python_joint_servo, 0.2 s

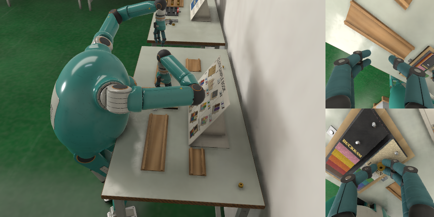R joints 100 31 -66 114 87 -98 165, 350 28 909, -1 0 -100, 47 -88 0, 10, tips 0 -14 144, 12 13 145, -12 14 146. L joints 80 89 -35 102 -79 109 -46, 450 380 1042, -1 0 -100, 13 -99 0, 40, tips 0 29 145, 12 -28 146, -12 -28 146. Torso joints 430. Base. Camera -58 -1113 1813, 26 72 -64, 94 -33 1
right.servo_j([1.740, 0.543, -1.146, 1.993, 1.516, -1.713, 2.879])
right.gripper.move(0.010)
right.move_thumb(0.000, -0.014, 0.144)
right.move_index(0.012, 0.013, 0.145)
right.move_middle(-0.012, 0.014, 0.146)
left.servo_j([1.391, 1.557, -0.614, 1.784, -1.372, 1.898, -0.801])
left.gripper.move(0.040)
left.move_thumb(0.000, 0.029, 0.145)
left.move_index(0.012, -0.028, 0.146)
left.move_middle(-0.012, -0.028, 0.146)
torso.move(0.430)
base.move(0.000, 0.000, 0.000)

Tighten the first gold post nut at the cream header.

right.servo_j([1.744, 0.544, -1.141, 1.994, 1.521, -1.716, 2.881])
right.gripper.move(0.000)
right.move_thumb(0.000, -0.007, 0.142)
right.move_index(0.012, 0.007, 0.144)
right.move_middle(-0.012, 0.008, 0.144)
left.servo_j([1.390, 1.557, -0.614, 1.785, -1.371, 1.897, -0.801])
left.move_thumb(0.000, 0.029, 0.146)
left.move_index(0.012, -0.027, 0.146)
